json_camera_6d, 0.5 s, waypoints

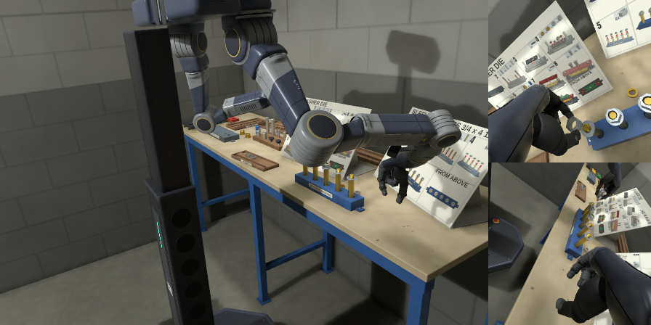R 401 88 949, 9 93 35, -36 -30 88, 23, tips 16 20 124, 15 73 125, 7 43 74, -10 41 66, -21 39 60. L 232 -73 1353, 8 93 36, -80 27 -53, 10, tips 15 -30 124, 15 -65 126, 7 -44 67, -10 -41 60, -21 -40 55. Base. Camera 595, -8 -93 -35
{"right": {"position": [0.401, 0.088, 0.949], "rotation": [-0.931, 0.201, -0.306, -0.356, -0.300, 0.885], "gripper": 0.023, "thumb": [0.016, 0.020, 0.124], "index": [0.015, 0.073, 0.125], "middle": [0.007, 0.043, 0.074], "ring": [-0.010, 0.041, 0.066], "little": [-0.021, 0.039, 0.060]}, "left": {"position": [0.232, -0.073, 1.353], "rotation": [0.595, 0.247, -0.765, -0.800, 0.274, -0.534], "gripper": 0.010, "thumb": [0.015, -0.030, 0.124], "index": [0.015, -0.065, 0.126], "middle": [0.007, -0.044, 0.067], "ring": [-0.010, -0.041, 0.060], "little": [-0.021, -0.040, 0.055]}, "base": [0.000, 0.000, 0.000]}

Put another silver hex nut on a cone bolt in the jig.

{"right": {"position": [0.401, 0.088, 0.949], "rotation": [-0.930, 0.201, -0.306, -0.356, -0.300, 0.885], "gripper": 0.023, "thumb": [0.016, 0.020, 0.124], "index": [0.015, 0.073, 0.125], "middle": [0.007, 0.043, 0.074], "ring": [-0.010, 0.041, 0.066], "little": [-0.021, 0.039, 0.060]}, "left": {"position": [0.236, -0.064, 1.352], "rotation": [0.620, 0.235, -0.748, -0.780, 0.283, -0.558], "gripper": 0.000, "thumb": [0.016, -0.034, 0.123], "index": [0.016, -0.060, 0.125], "middle": [0.007, -0.044, 0.067], "ring": [-0.010, -0.041, 0.060], "little": [-0.022, -0.041, 0.054]}, "base": [0.000, 0.000, 0.000]}
